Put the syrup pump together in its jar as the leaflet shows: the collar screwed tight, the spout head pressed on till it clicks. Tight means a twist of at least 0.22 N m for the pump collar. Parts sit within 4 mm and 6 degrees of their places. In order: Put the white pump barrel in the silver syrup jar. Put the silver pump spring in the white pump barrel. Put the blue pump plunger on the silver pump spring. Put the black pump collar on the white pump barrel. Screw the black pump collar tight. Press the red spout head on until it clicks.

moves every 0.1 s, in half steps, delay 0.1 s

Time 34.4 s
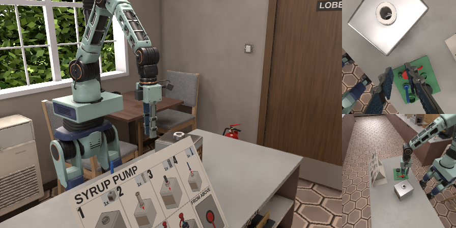C517 R478595508501600499550499413030e438471565

R426514464
R426516463
R428518463
R434524467
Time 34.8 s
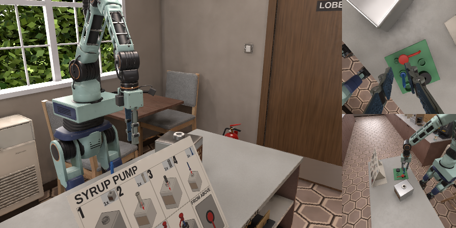C517 R460598499500600499550499413030e432471559

R437528472
R446528477
R456530480
R466540484
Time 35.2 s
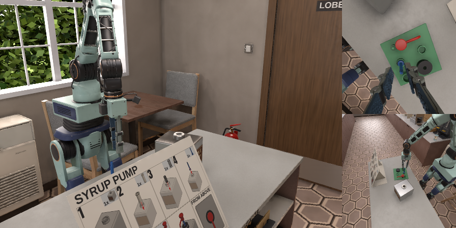C517 R448605493500600499550499413030e430472553

R473548487
R485550492
R494546497
R500540500
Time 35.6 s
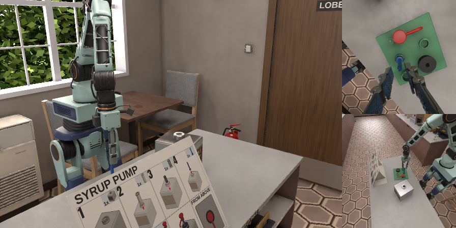C517 R444614492500600499550499413030e431476548

R500534498
R502526498
R500518500
R500510500
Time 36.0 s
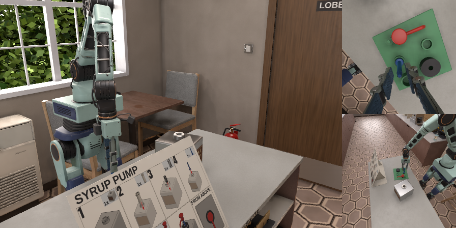C517 R444621491500600499550499413030e434480543

hold
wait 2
R500500498500500500490
R500500498500500500478
R500500498
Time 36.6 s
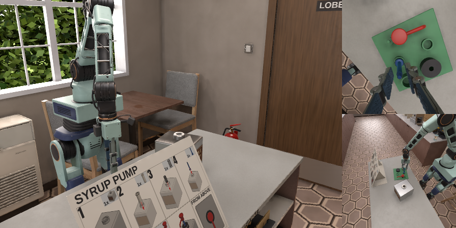C517 R444622491500600499550499413027e434481542

hold
hold
hold
R500500500500500500496
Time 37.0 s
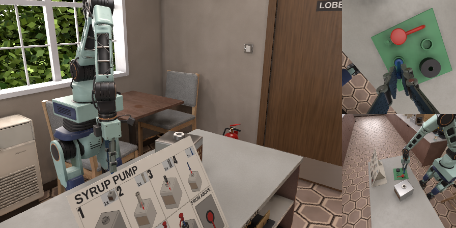C517 R444622491500600499550499413011e434481542

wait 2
R500494500
R500486500
R500476502
R500470502
R502464502
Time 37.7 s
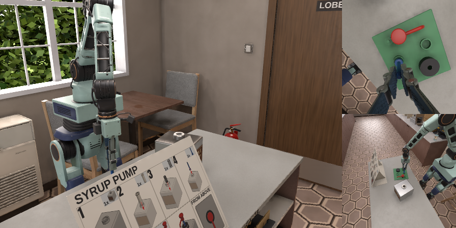C517 R444619491500600499550499413011e433479544

R504460500
R506454501
R510446503
R515444506
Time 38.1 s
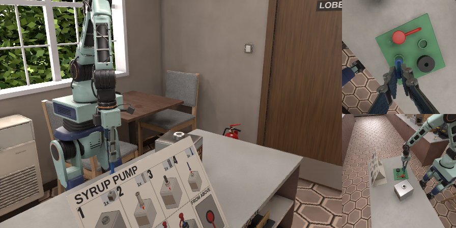C517 R445608491500600499550499413011e430474551

R519444508
R523446511
R527446513
R532448516
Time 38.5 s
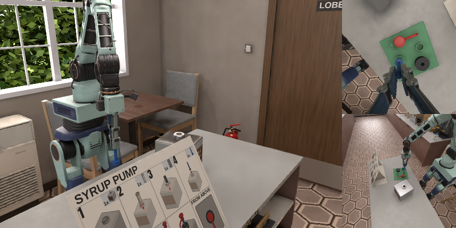C517 R449598493500600499550499413011e429470557

R540452521
R549452526
R555452531
R559456532
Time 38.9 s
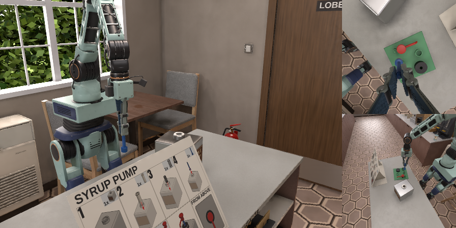C517 R457587498500600499550499413011e427467564

R561462532
R563468530
R563476530
R564484532
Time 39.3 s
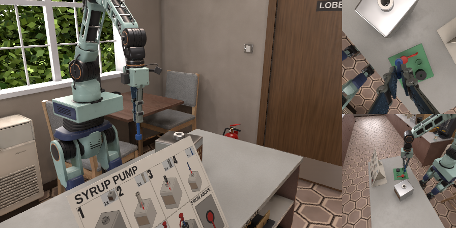C517 R472577506500600499550499413011e429466570

R564488532
R564488532
R564490532
R562492532
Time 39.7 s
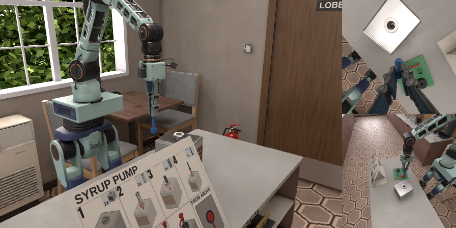C517 R485574512500600499550499413011e432467571

R559494530
R553496529
R547500526
R540502521
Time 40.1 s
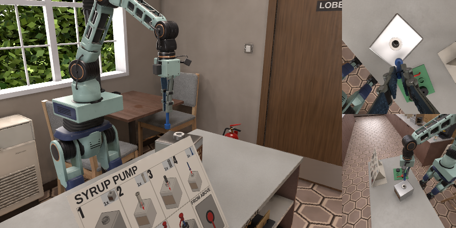C517 R497573519500600499550499413011e437469572

R534506516
R529512514
R523518513
R515518510
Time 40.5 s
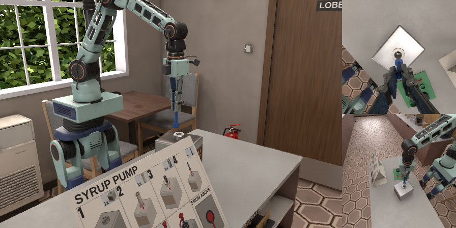C517 R505574522500600499550499413011e442471573

R509514505
R504508502
hold
hold
